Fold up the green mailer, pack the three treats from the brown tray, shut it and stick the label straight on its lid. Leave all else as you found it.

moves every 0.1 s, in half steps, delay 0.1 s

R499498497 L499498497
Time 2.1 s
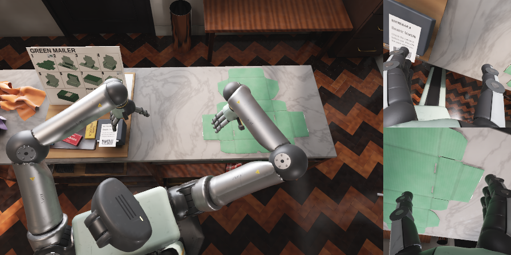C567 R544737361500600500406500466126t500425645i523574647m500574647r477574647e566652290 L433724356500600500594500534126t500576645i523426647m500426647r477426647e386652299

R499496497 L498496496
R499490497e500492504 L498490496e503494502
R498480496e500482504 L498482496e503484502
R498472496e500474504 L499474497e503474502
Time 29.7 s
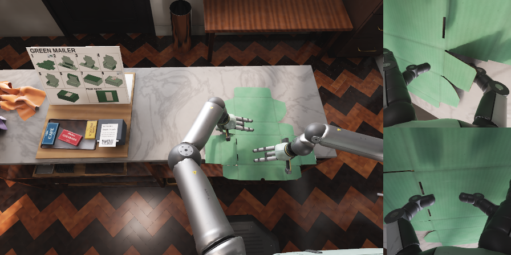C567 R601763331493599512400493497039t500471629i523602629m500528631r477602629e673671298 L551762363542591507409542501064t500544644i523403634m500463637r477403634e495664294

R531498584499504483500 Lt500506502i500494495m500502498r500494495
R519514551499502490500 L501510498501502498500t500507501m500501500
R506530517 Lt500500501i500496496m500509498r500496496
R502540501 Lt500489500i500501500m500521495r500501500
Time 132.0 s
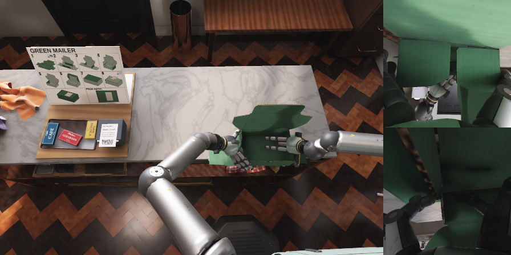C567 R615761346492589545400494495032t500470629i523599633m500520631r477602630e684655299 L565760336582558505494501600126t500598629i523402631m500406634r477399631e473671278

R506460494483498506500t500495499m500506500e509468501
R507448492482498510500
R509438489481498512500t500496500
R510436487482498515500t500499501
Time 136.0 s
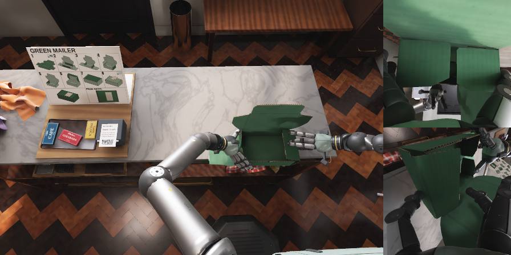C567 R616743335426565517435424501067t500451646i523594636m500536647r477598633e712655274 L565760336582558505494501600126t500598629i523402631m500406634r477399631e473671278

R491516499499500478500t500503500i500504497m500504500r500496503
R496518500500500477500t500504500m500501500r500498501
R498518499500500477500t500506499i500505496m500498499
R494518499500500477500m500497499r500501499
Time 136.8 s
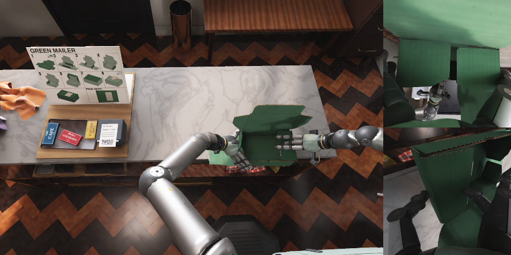C567 R614751336449584516415448501060t500458645i523595636m500536646r477595635e704653284 L566760336582558505494501600126t500598629i523402631m500406634r477399631e474671278

hold
hold
hold
R491506499504502474500t500502499e454484542
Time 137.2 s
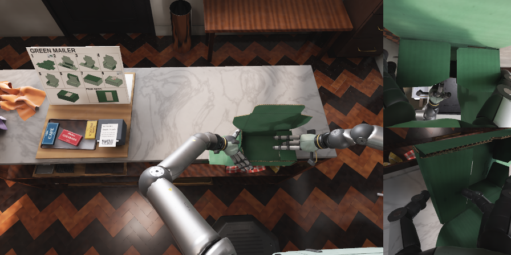C567 R614752336454587516412453501058t500459645i523598633m500534645r477596635e702653286 L565760336582558505494501600126t500598629i523402631m500406634r477399631e474671278

R484510500509504447500
R488508504512504442500
R502510508510502452500m500500499
R512516507512502472500
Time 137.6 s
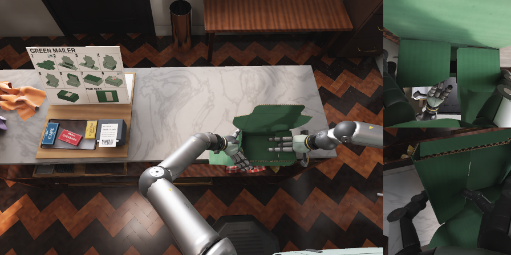C567 R613754337485596522401484501057t500460644i523599633m500534645r477596635e684649300 L565760336582557505494501600126t500598629i523402631m500406634r477399631e473672278

R517522506513502489500m500499499
R523524504514502497500
R526520504514502499500t500501499
R526516504514500499500
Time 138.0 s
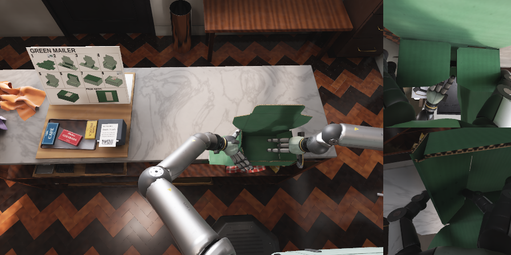C567 R616758338494595530400493502057t500460644i523599633m500535644r477596635e683651300 L565760336582558505494501600126t500598629i523402631m500406634r477399631e473671278

R526510507514500499500
R528504508514502499500
R525498505514502499500i500499500m500496499
R515502507515500498500t500501500i500499501m500495499r500499501
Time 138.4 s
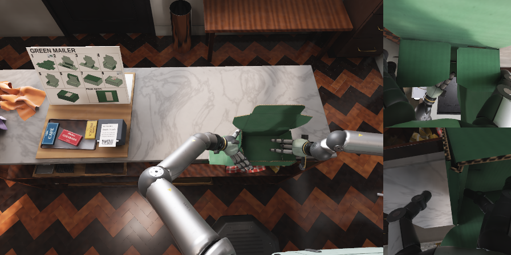C567 R621761340494591540400493502058t500462643i523599633m500537644r477596635e688653297 L565760336582558505494501600126t500598629i523402631m500406634r477399631e473671278

R504508509514500497500t500502500i500498502m500493499r500498501e489508503
R492512509t500503499i500495503m500492498r500497502
R485512510t500504499i500498502m500492498r500497502
R486508503t500504498i500499501m500492497r500497502
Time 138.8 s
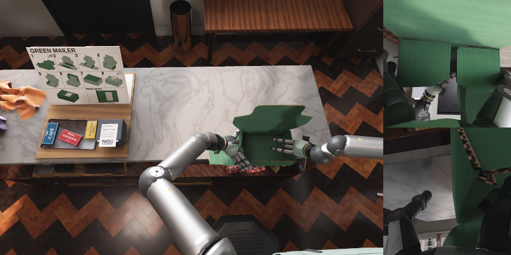C567 R622762342496588548400495501052t500463643i523595636m500533643r477594636e687655297 L565760336582558505494501600126t500598629i523402631m500406634r477399631e473671278

R488502500t500504498i500497502m500493498r500497502
R489498498t500504498i500499500m500494498r500497502
R489496498t500504498i500499500m500494498r500497502
R489496498t500504498i500498501m500494497
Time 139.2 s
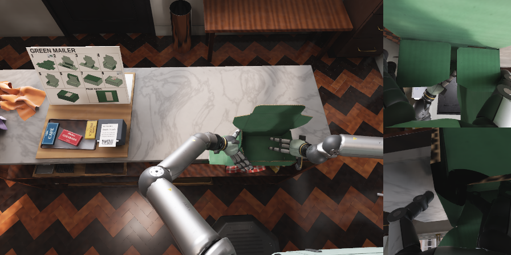C567 R619763343496588548400495501042t500467641i523593637m500527641r477591638e685656298 L566760336582558505494501600126t500598629i523402631m500406634r477399631e473671278

R489496498t500504498i500495503m500494497
R494498499t500504498m500494497
Rm500494497
Rt500503498i500498501m500494497r500499501
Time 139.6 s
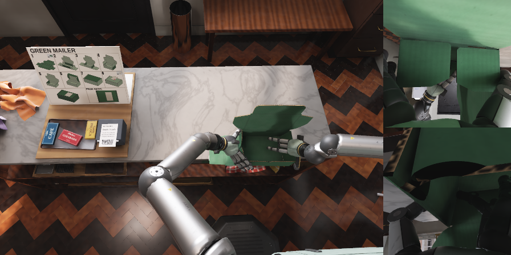C567 R617763343496588548400495501034t500471639i523590639m500523638r477589639e684656299 L566760336582558505494501600126t500598629i523402631m500406634r477399631e473671278

R501498498t500503498m500494497r500498501
Rt500510491i500498501m500485484 Lr500501499
Rt500512485m500484484r500498501
Ri500498501r500499501
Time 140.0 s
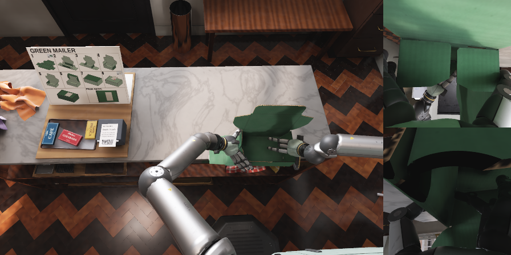C567 R617763343496588548400495501018t500478633i523587640m500514630r477587640e683656299 L565760336582558505494501600126t500598629i523402631m500406634r477400631e473671278

Rt500515491i500498502m500487495r500498501 Lr500500499
Rt500516496m500488500 Lr500500499
Rt500516497i500498502r500498501 Lr500500499
R493500500t500515494i500496502m500488496r500497502 Lr500500499
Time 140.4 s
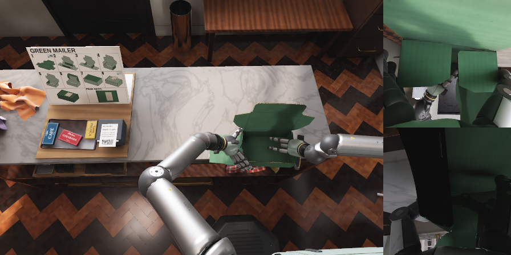C567 R618763343496588548400495501005t500483627i523586641m500506625r477585641e684656298 L565760336582558504494500600126t500598629i523402631m500406634r477400631e473671278

R489504507502498501500r500496502 Lr500500499
R487504513502496501500t500511493m500490494r500495503 Lr500500499
R489504514500494500500t500510494i500496502m500492496r500496502 Lr500500498
R491506515500494500500i500496502m500493496r500496502 Lr500499498
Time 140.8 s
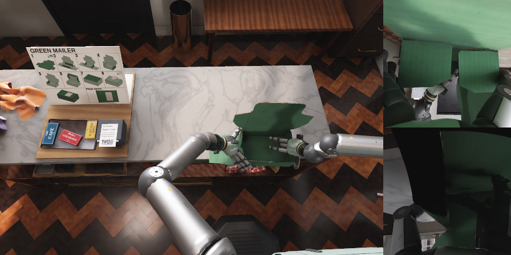C567 R617764345495587548400495500004t500485630i523582643m500507628r477582643e683656299 L565760336581558505493501600126t500599628i523402631m500406634r477400632e473671278

R490508517500496500500t500509495m500494497 Lr500498497
R490508513500496500500t500508496m500494498 Lt500495504r500498497
Rm500494498 Lr500498497
Rt500507497i500499500 Lt500494505r500497496
